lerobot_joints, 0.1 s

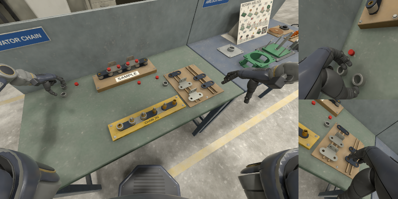R joints 84 68 -60 104 83 -87 -14, 432 -368 1042, 0 0 -100, 90 43 0, 96, tips 15 -12 123, 21 106 124, 4 106 125, -13 107 122, -28 104 102. L joints 72 83 -95 55 112 -52 -43, 548 518 913, 0 -1 -100, -96 28 0, 49, tips 15 -15 125, 24 -79 125, 6 -79 125, -10 -40 66, -21 -39 59. Torso joints 582. Base. Head 0 54. Camera 106 0 1433, 58 0 -81, 0 -100 0
{"right_j1.pos": 84.4, "right_j2.pos": 68.2, "right_j3.pos": -59.6, "right_j4.pos": 103.8, "right_j5.pos": 83.0, "right_j6.pos": -87.1, "right_j7.pos": -14.4, "right_grip.pos": 100, "right_thumb_x.pos": 15.0, "right_thumb_y.pos": -12.0, "right_thumb_z.pos": 123.1, "right_index_x.pos": 21.1, "right_index_y.pos": 105.6, "right_index_z.pos": 124.2, "right_middle_x.pos": 4.0, "right_middle_y.pos": 106.3, "right_middle_z.pos": 125.3, "right_ring_x.pos": -12.5, "right_ring_y.pos": 106.7, "right_ring_z.pos": 121.6, "right_little_x.pos": -28.1, "right_little_y.pos": 104.4, "right_little_z.pos": 102.2, "left_j1.pos": 72.2, "left_j2.pos": 82.6, "left_j3.pos": -95.4, "left_j4.pos": 55.0, "left_j5.pos": 112.0, "left_j6.pos": -52.0, "left_j7.pos": -43.3, "left_grip.pos": 51, "left_thumb_x.pos": 15.2, "left_thumb_y.pos": -14.7, "left_thumb_z.pos": 124.5, "left_index_x.pos": 23.7, "left_index_y.pos": -78.6, "left_index_z.pos": 125.5, "left_middle_x.pos": 6.2, "left_middle_y.pos": -78.8, "left_middle_z.pos": 125.5, "left_ring_x.pos": -9.9, "left_ring_y.pos": -40.2, "left_ring_z.pos": 65.9, "left_little_x.pos": -21.2, "left_little_y.pos": -39.1, "left_little_z.pos": 59.2, "t1.pos": 582.1, "forward.pos": 0.0, "left.pos": 0.0, "turn_left.pos": 0.0, "pan.pos": 0.0, "tilt.pos": 54.3}

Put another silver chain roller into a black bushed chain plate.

{"right_j1.pos": 84.3, "right_j2.pos": 68.2, "right_j3.pos": -59.6, "right_j4.pos": 103.8, "right_j5.pos": 83.0, "right_j6.pos": -87.1, "right_j7.pos": -14.4, "right_grip.pos": 100, "right_thumb_x.pos": 14.9, "right_thumb_y.pos": -12.0, "right_thumb_z.pos": 123.1, "right_index_x.pos": 21.1, "right_index_y.pos": 105.6, "right_index_z.pos": 124.2, "right_middle_x.pos": 3.9, "right_middle_y.pos": 106.3, "right_middle_z.pos": 125.3, "right_ring_x.pos": -12.6, "right_ring_y.pos": 106.7, "right_ring_z.pos": 121.6, "right_little_x.pos": -28.2, "right_little_y.pos": 104.3, "right_little_z.pos": 102.2, "left_j1.pos": 72.0, "left_j2.pos": 82.2, "left_j3.pos": -95.4, "left_j4.pos": 54.6, "left_j5.pos": 111.9, "left_j6.pos": -51.9, "left_j7.pos": -43.6, "left_grip.pos": 51, "left_thumb_x.pos": 15.4, "left_thumb_y.pos": -14.1, "left_thumb_z.pos": 124.5, "left_index_x.pos": 23.7, "left_index_y.pos": -78.5, "left_index_z.pos": 125.5, "left_middle_x.pos": 6.2, "left_middle_y.pos": -78.8, "left_middle_z.pos": 125.4, "left_ring_x.pos": -9.9, "left_ring_y.pos": -40.2, "left_ring_z.pos": 66.1, "left_little_x.pos": -21.0, "left_little_y.pos": -39.1, "left_little_z.pos": 59.2, "t1.pos": 582.0, "forward.pos": 0.0, "left.pos": 0.1, "turn_left.pos": 0.0, "pan.pos": 0.0, "tilt.pos": 54.3}
